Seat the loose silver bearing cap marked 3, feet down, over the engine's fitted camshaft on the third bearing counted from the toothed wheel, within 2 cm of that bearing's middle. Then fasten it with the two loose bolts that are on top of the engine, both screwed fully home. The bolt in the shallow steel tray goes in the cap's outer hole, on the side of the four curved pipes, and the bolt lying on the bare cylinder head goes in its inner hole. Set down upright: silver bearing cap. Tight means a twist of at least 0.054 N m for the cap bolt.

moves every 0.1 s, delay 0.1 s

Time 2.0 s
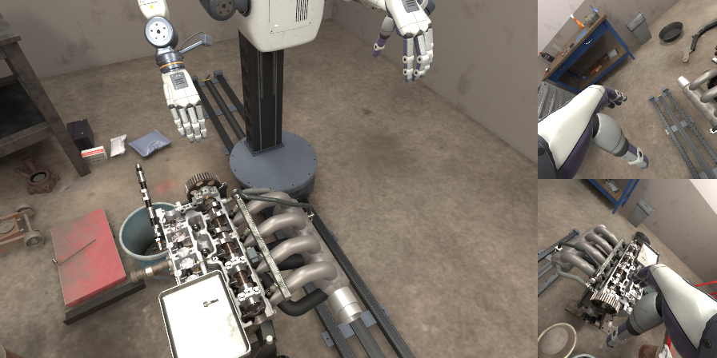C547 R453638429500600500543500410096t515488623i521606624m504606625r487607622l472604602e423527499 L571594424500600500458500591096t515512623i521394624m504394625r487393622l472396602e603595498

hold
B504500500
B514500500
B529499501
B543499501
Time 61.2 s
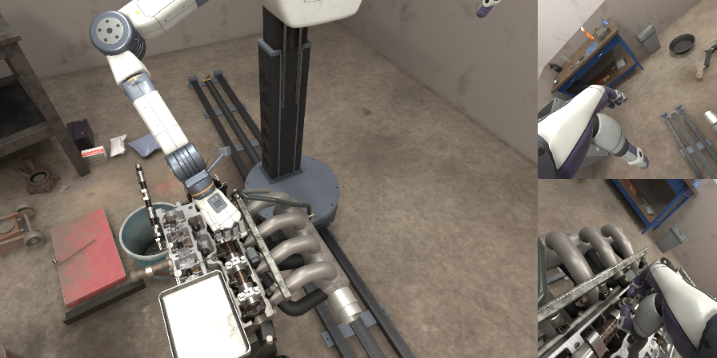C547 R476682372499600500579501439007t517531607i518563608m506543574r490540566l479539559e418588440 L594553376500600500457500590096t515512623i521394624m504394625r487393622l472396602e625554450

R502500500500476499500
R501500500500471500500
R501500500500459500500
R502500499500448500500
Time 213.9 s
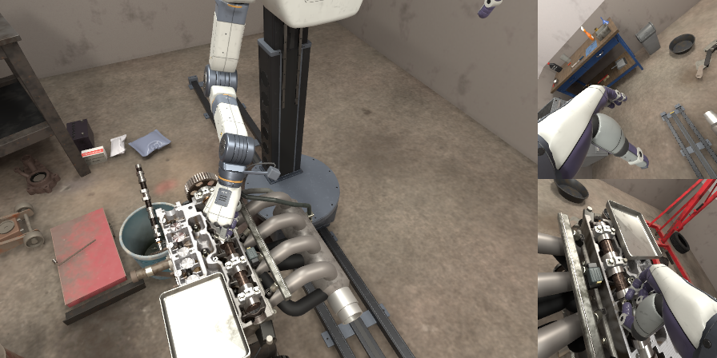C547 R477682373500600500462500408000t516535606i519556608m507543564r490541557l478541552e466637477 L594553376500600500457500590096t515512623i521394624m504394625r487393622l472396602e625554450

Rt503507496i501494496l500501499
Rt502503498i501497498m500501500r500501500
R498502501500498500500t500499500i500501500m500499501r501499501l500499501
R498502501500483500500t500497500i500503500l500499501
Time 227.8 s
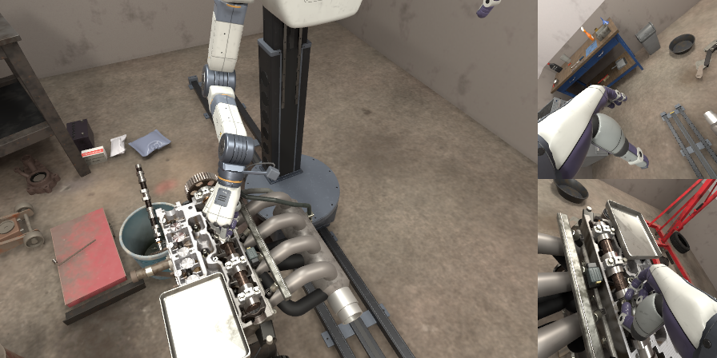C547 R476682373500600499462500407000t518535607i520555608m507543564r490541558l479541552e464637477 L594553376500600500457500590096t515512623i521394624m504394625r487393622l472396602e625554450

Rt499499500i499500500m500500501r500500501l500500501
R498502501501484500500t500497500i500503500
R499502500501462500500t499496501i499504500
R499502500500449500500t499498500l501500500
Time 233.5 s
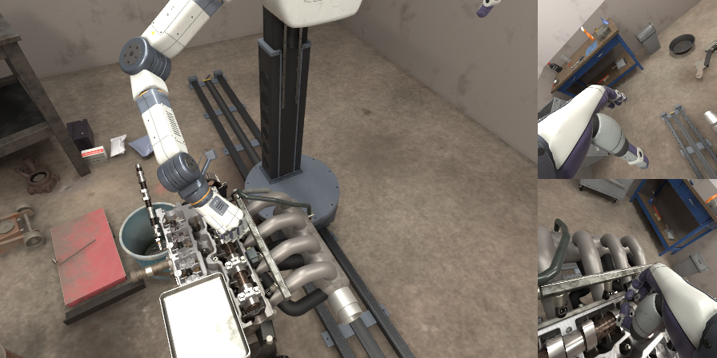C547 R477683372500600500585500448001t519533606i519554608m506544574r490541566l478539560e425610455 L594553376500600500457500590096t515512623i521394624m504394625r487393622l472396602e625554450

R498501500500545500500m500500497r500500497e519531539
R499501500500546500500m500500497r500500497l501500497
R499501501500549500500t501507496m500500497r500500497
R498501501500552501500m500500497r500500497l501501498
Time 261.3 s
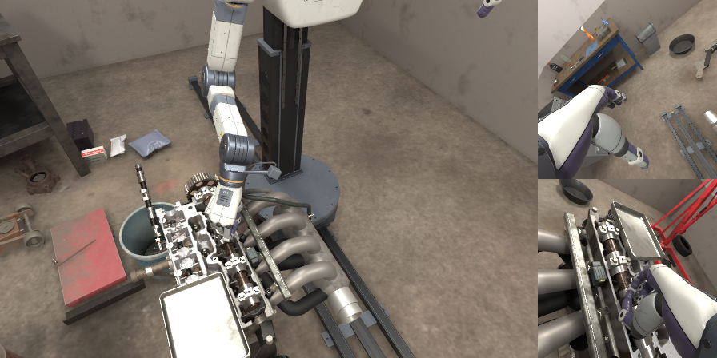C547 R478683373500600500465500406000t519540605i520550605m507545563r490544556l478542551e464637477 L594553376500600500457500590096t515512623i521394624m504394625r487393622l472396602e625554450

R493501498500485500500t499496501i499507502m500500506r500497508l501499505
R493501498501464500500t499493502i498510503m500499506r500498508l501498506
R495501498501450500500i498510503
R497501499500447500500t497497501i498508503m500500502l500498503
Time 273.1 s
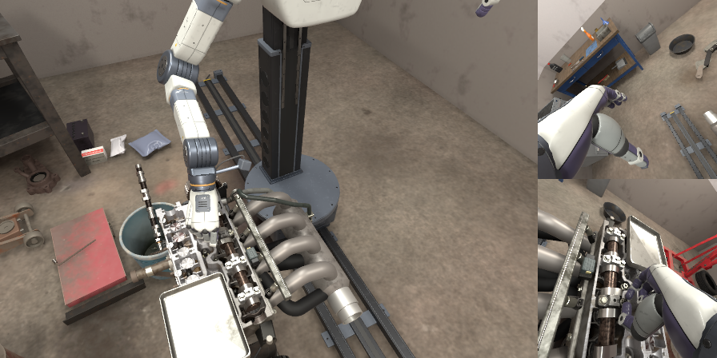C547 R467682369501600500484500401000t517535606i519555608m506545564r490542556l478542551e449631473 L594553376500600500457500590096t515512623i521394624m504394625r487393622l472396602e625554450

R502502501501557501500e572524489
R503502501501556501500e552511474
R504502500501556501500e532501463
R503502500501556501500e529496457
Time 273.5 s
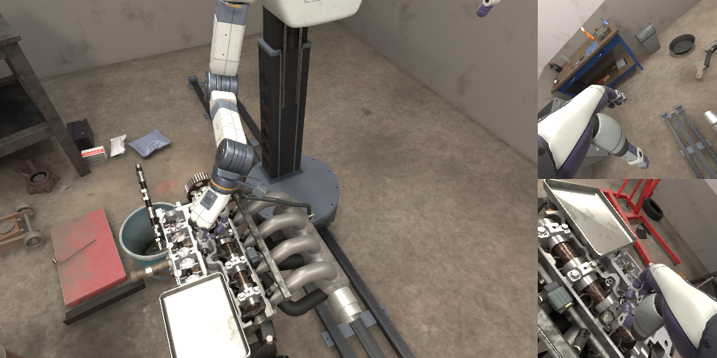C547 R467682370501600500418500443000t517535606i519555608m506545564r490542556l478542551e471637464 L594553376500600500457500590096t515512623i521394624m504394625r487393622l472396602e625554450

R503501499501557501500
R503501498501557500500e545490454
R503501498501554500500
R503501498501536500500
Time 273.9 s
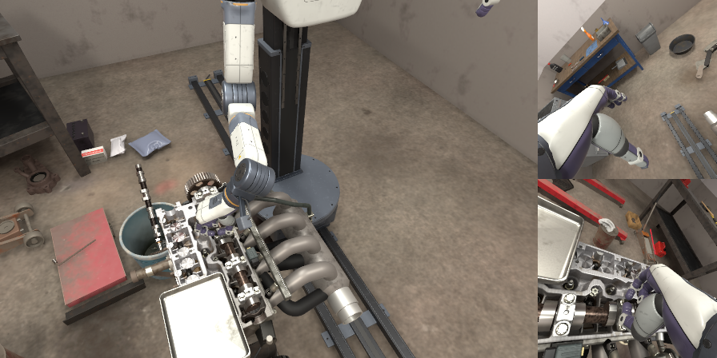C547 R468682370500600499402501520000t516535606i519555608m506545564r490542556l478542551e486634446 L594553376500600500457500590096t515512623i521394624m504394625r487393622l472396602e625554450

hold
R501501498501503500500
hold
hold
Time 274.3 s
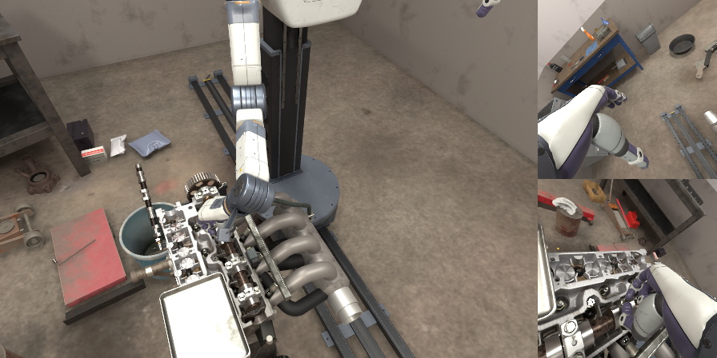C547 R468682370500600500409500541000t516536606i519556608m506545564r490542556l478542551e489632443 L594553376500600500457500590096t515512623i521394624m504394625r487393622l472396602e625554450

R501501498500499500500t502506497i501494496m500500499
Rt501502499i501498499
R501500498t500499500i500501500m500500501
R501500498500495500500t500496501i500503500m500500501
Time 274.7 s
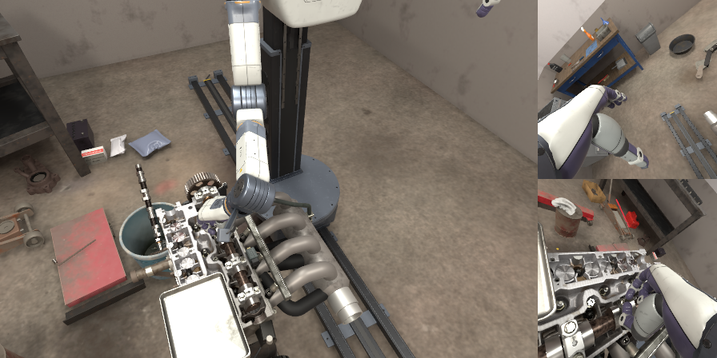C547 R468682370500600500409500541000t516536606i519556608m506545563r490542556l478542551e489632443 L594553376500600500457500590096t515512623i521394624m504394625r487393622l472396602e625554450

R500500499500477500500t500494501i499505500
R499500500501457500500t500497500
R499499501501446500500i499504500m500499502r500499502l500499501e456512541
R498499500500444499500t501500500m500499505r500497503l500498505
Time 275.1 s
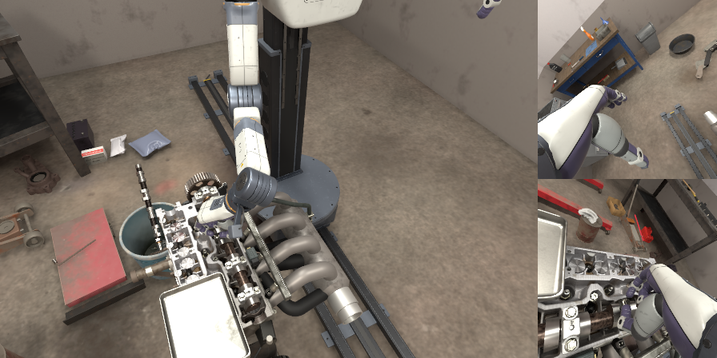C547 R468682370499600500400499502007t516531606i518561608m506545564r490542556l478542551e479636454 L594553376500600500457500590096t515512623i521394624m504394625r487393622l472396602e625554450

R499500499500444499500m500499507r500499506l500499503
R500500499500444499500m500499507r500499504l501498503e440491531
R500500499499443500500m500500505r500500503l501498503
R499500499499444499500r500500502
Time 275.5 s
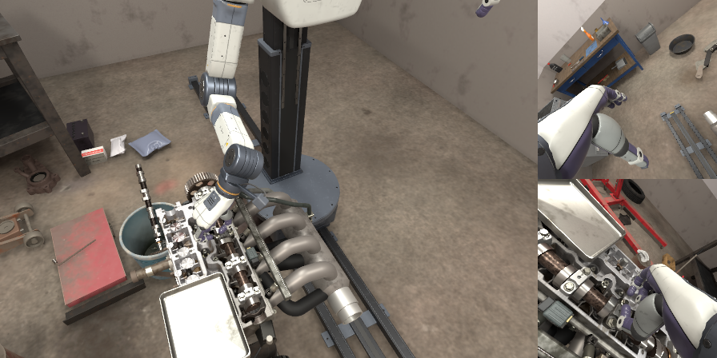C547 R468682369499600501430500429007t517531606i518563608m506543572r490540562l479539555e455633467 L594553376500600500457500590096t515512623i521394624m504394625r487393622l472396602e625554450

R500500499500444499500m500500502r500500502l500500502e430464503
R500499498500444499500r500500502l500500502
R500500498500448499500r500500502
R501500498500453498500l500500501
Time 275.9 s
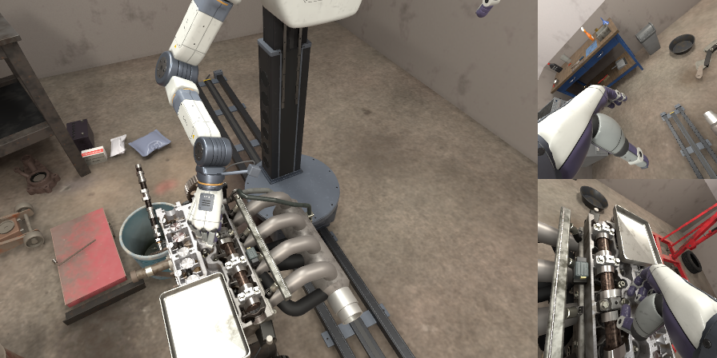C547 R468682369499600500502500400007t517531606i518563608m507543574r490540564l479538559e428616465 L594553376500600500457500590096t515512623i521394624m504394625r487393622l472396602e625554450

R500499499500459498500r500500501
R499498498500466499500
R498499498500471499500
R498499498500473499500
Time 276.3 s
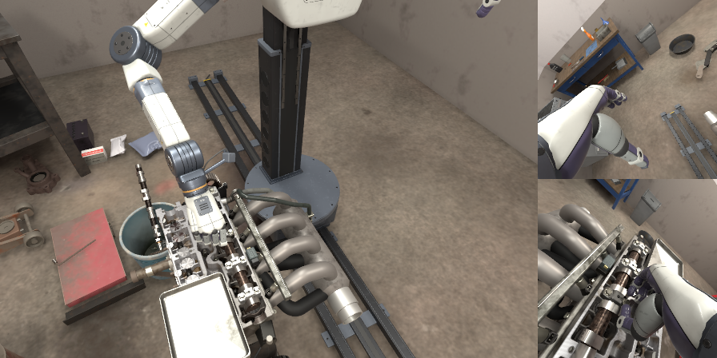C547 R469682369499600500555501416007t517531606i518563608m507543574r490540566l479538559e417596450 L594553376500600500457500590096t515512623i521394624m504394625r487393622l472396602e625554450

R498499498500472500500
R499499498500469500500
R501499499500467499500
R502499499500463499500
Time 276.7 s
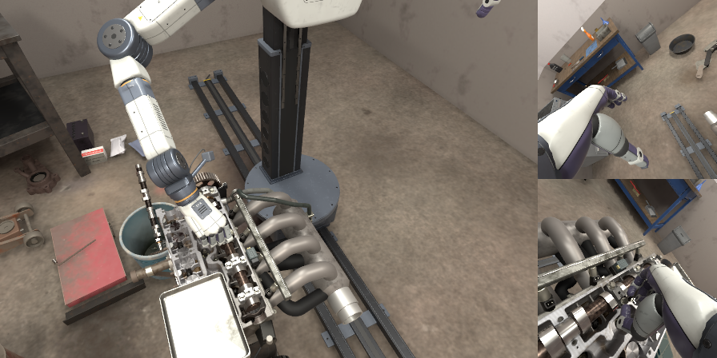C547 R468682368499600500584501446007t517531606i518563608m507543574r490540566l479538559e419596445 L594553376500600500457500590096t515512623i521394624m504394625r487393622l472396602e625554450

R502500500500455500500
R502500500500448500500
R502500500500445500500
R501500500501444500500
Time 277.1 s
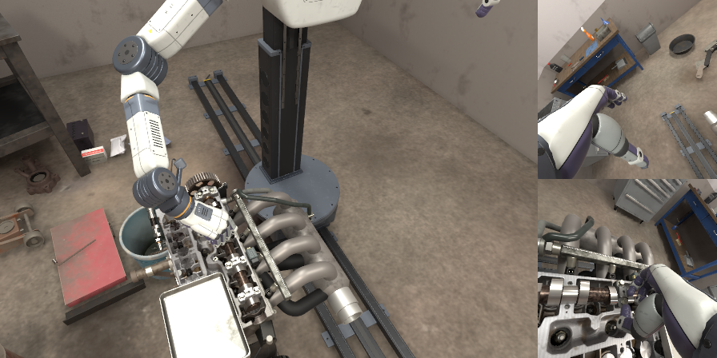C547 R469682369500600499600500509007t517531606i518563608m507543574r490540566l479538559e432603434 L594553376500600500457500590096t515512623i521394624m504394625r487393622l472396602e625554450

R501501501501444501500
R501500501500444501500
R500501501500444501500
R499501500500451502500
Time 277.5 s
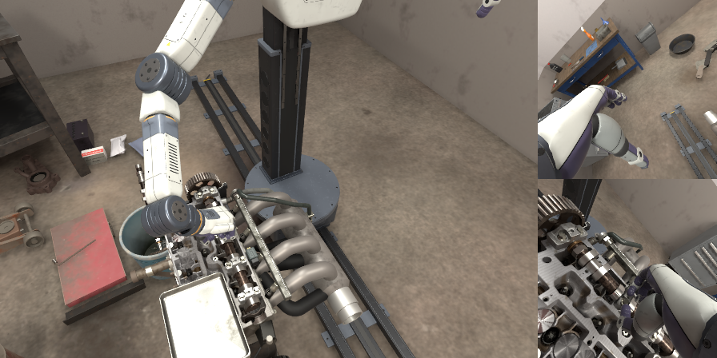C547 R470682369502600499563500578007t517531606i518563608m507543574r490540566l479539559e448603419 L594553376500600500457500590096t515512623i521394624m504394625r487393622l472396602e625554450

R499500500500470502500
R498500500
hold
hold
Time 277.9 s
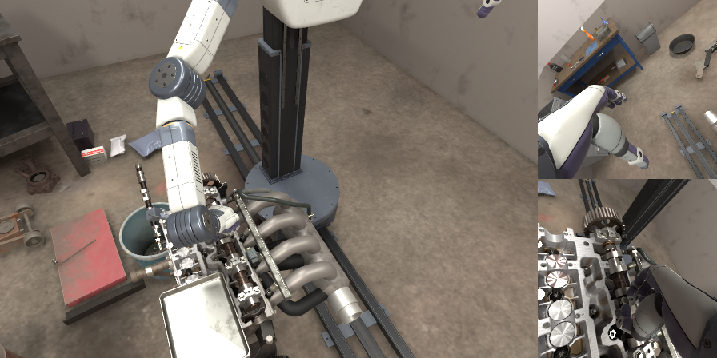C547 R469682369500600500531500595007t517531606i518563608m507543574r490540566l479539559e452602416 L594553376500600500457500590096t515512623i521394624m504394625r487393622l472396602e625554450

hold
Rt500502500i500497500
Rt500505500i501495500
Ri501495500
Ri501495500
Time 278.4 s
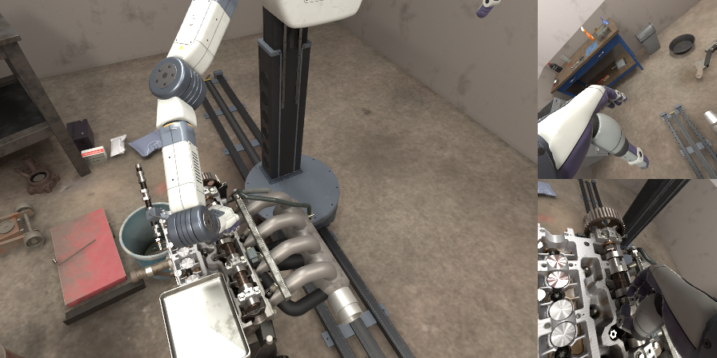C547 R469682369500600500532500595002t517534606i518560608m507543574r490540566l479538559e452602416 L594553376500600500457500590096t515512623i521394624m504394625r487393622l472396602e625554450

Ri500499499
R500500500500504500500t500498500i500499499
R500501499500523500500t500500499i500496498m500500499
R499501499500543500500t501501498i501495498m500500497r500501498l501501498e477501515
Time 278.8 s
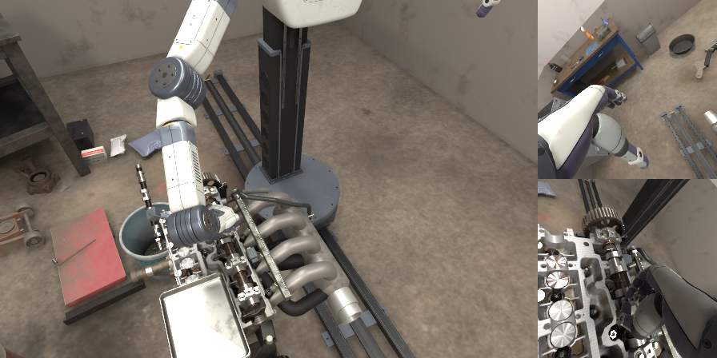C547 R469682369500600500537500593001t517535606i519558608m507543574r490540566l479539559e451603417 L594553376500600500457500590096t515512623i521394624m504394625r487393622l472396602e625554450

R498501499500553500500t501502498i501495498r500500497
R498500499500556500500t501503499m500500497l501500498
R498500498500556499500m500500497r500500497l500500498
R497500498499557499500t500504499i500495498m500500497l500500498e456496540
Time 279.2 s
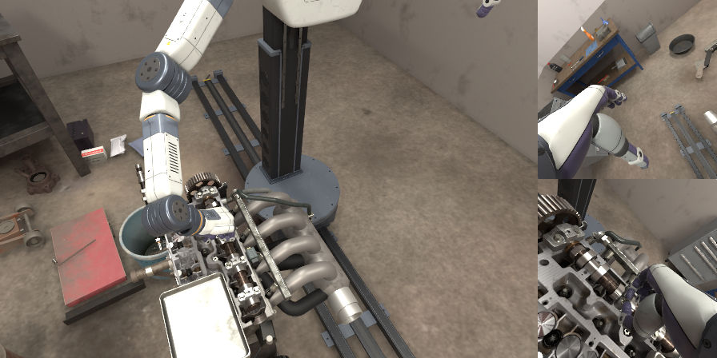C547 R469682369499600500590501543000t518535605i519556607m507543571r491540563l479539557e436603429 L594553376500600500457500590096t515512623i521394624m504394625r487393622l472396602e625554450

R497501499499557500500i501494498m500500497r500501497l500501498
R497501500499555500500t500505498i501494497m500500497l500501498
R498501500500546499500i501493497r499501498l500501498
R498501500500539499500t501506497m500501498r499501498l500501498
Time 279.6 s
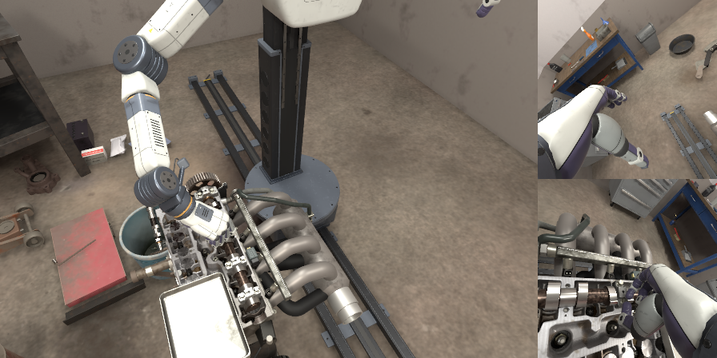C547 R468682368499600500594501467000t517536605i519556608m507543567r491541560l479540554e422599444 L594553376500600500457500590096t515512623i521394624m504394625r487393622l472396602e625554450

R498501500499534500500i502492496m500501498r499501498l500501498
R498501501499531500500
R499501501500528500500t500507497m500501498r500501498l500501498e492491506
R500501502500526500500
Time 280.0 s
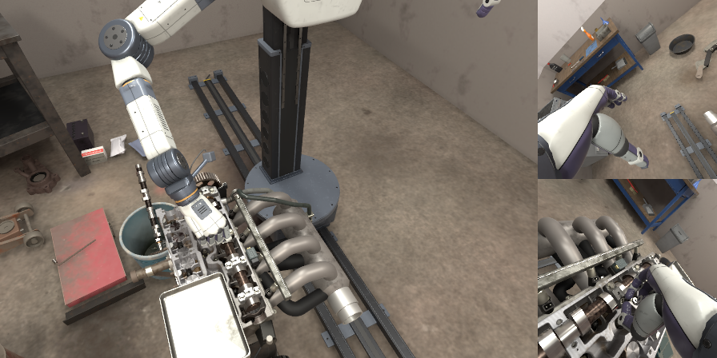C547 R468682368500600500568500427000t518535606i520555608m507544565r490542558l478541552e417593447 L594553376500600500457500590096t515512623i521394624m504394625r487393622l472396602e625554450

R501501502500526500500
R502502502500530500500
R501502501500538500500
R500502501500545500500
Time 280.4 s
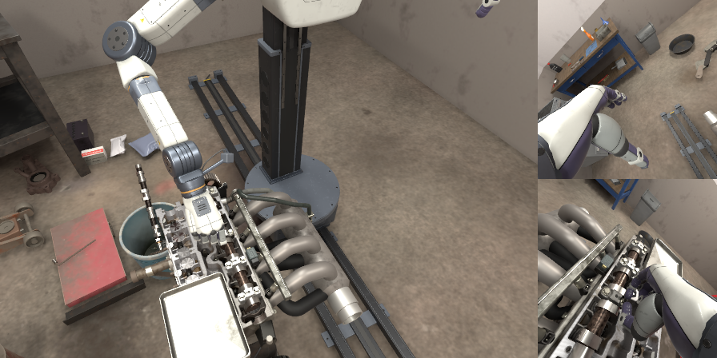C547 R468682369500600501534500406000t516535606i520555608m507545563r490542556l478542551e421605458 L594553376500600500457500590096t515512623i521394624m504394625r487393622l472396602e625554450

R500502501500551501500
R500502501500554501500
R501501501500556501500
R501502501500556501500
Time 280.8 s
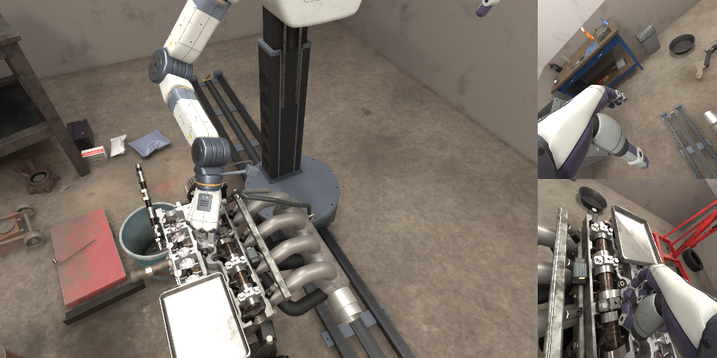C547 R467682369501600500462500407000t517535606i520555608m507545563r490542556l478542551e445628468 L594553376500600500457500590096t515512623i521394624m504394625r487393622l472396602e625554450

R502502501501556501500
R502502501501556501500t503507497m500500499r500501499e564516473
R503502500501556501500
R503501499501557501500
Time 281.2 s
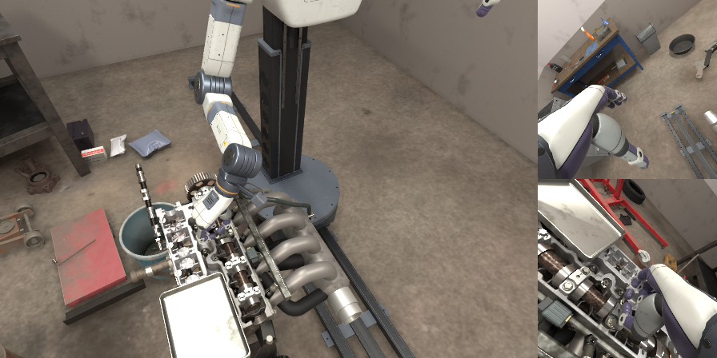C547 R467682370500600499407500463000t517535606i520555608m507545563r490543556l478542551e471636458 L594553376500600500457500590096t515512623i521394624m504394625r487393622l472396602e625554450

R503501499501556500500
R503501499501552500500
R503501498501533500500
R502501498501513500500
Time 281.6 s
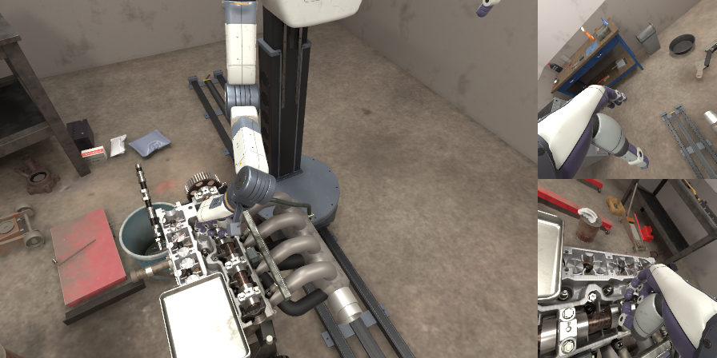C547 R468682370500600499407500536000t517535606i520555608m507545562r490543556l478542551e487632444 L594553376500600500457500590096t515512623i521394624m504394625r487393622l472396602e625554450

hold
hold
Rt502505498i500494497
Rt501502499i500498499
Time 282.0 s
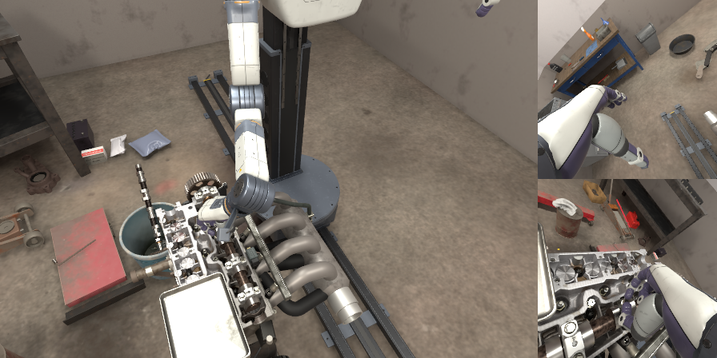C547 R468682370500600499409500541000t517535606i520555608m507545562r490543556l478542551e488632443 L594553376500600500457500590096t515512623i521394624m504394625r487393622l472396602e625554450

Rt500499500i500501500
R501500499501496499500t500496501i500503500e495501501
R500500499501477500500t500494502i500505500
R499499500501457500500t500497500
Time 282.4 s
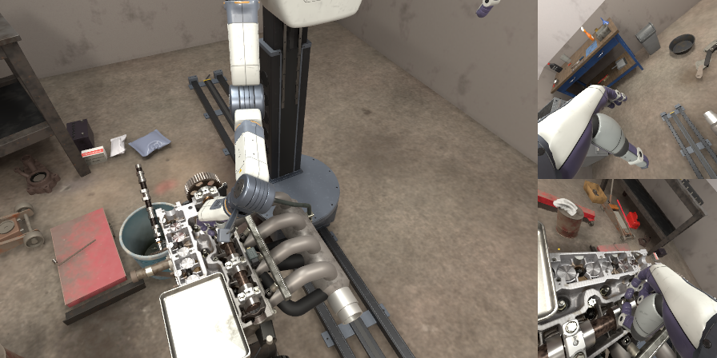C547 R468682370500600500407500536003t517533606i520557608m507545562r490543556l478542551e485633445 L594553376500600500457500590096t515512623i521394624m504394625r487393622l472396602e625554450

R499499501500446500500i499505500m500499505r500499502l500499501e456510540
R499499500500444499500m500499506r500498506l501498505
R499501500500444500500m500500506r500498504l500498504
R500501499500444500500i499500500m500500506r500497504l501498506e439490530
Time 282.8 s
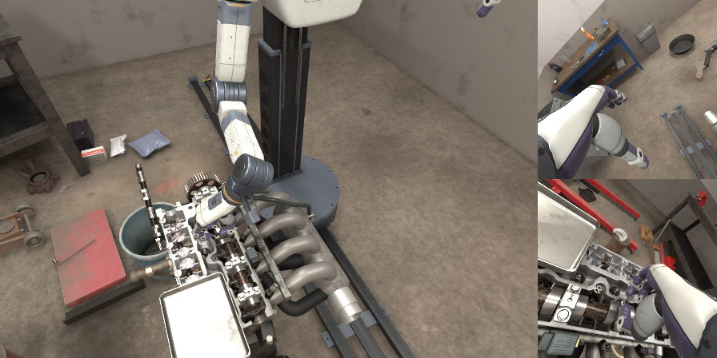C547 R468682370500600500407500463007t517531606i519563608m507544567r490541559l478540554e466635461 L594553376500600500457500590096t515512623i521394624m504394625r487393622l472396602e625554450

R500500499500443499500m500500505r500498504
R500499499500444499500m500499504l501500504
R500499499500444499500l500500502e432461503
R500500499500444499500r500501502
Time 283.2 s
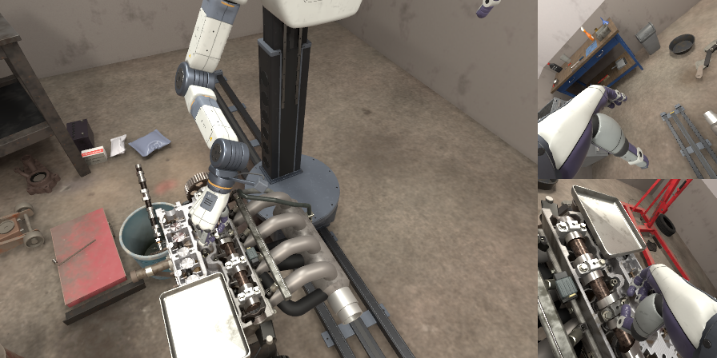C547 R468682369499600501463500407007t517531606i518563608m507544573r490539564l479539559e439625467 L594553376500600500457500590096t515512623i521394624m504394625r487393622l472396602e625554450

R500500499500448499500
R500500499500452498500
R500499498500459498500
R499498498499467499500
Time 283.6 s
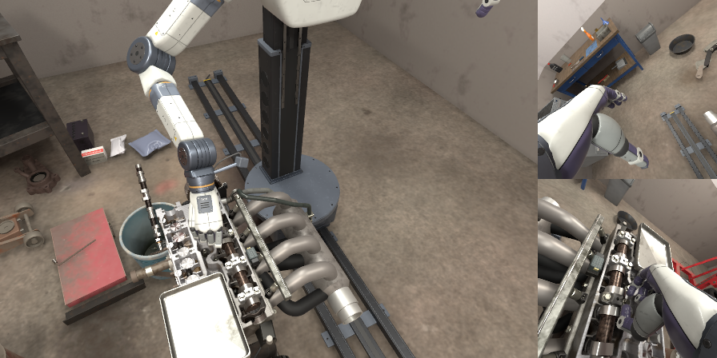C547 R468682369499600501534501406007t517531606i518563608m507543574r490540566l478539559e419602456 L594553376500600500457500590096t515512623i521394624m504394625r487393622l472396602e625554450

R498498498500473499500
R498499498500474500500
R498499497500474500500
R500500499500471499500
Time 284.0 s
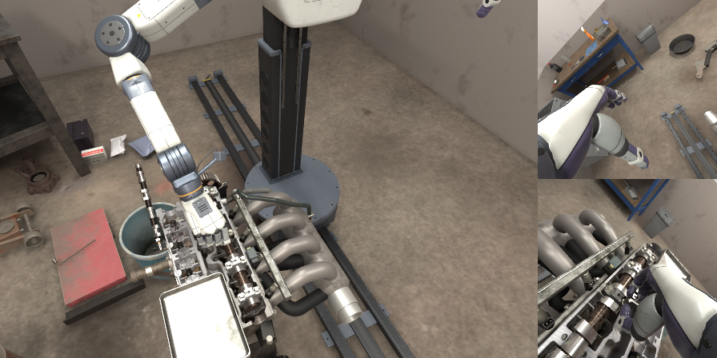C547 R468682369499600500568501427007t517531606i518563608m507543574r490540566l478539559e417591445 L594553376500600500457500590096t515512623i521394624m504394625r487393622l472396602e625554450

R501499499500468499500e513522499
R501499499500466499500
R501500500500459500500
R502500500500451500500
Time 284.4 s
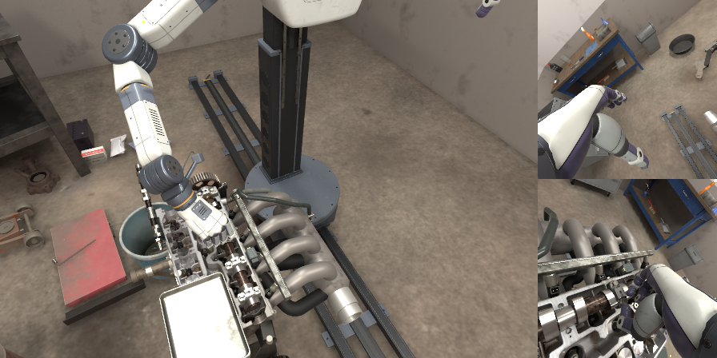C547 R468682368500600500594500465007t517531606i518563608m507543574r490540566l478539559e423599442 L594553376500600500457500590096t515512623i521394624m504394625r487393622l472396602e625554450

R502500500500446500500
R502500500500445500500
R501500500500444501500
R501500501500444501500
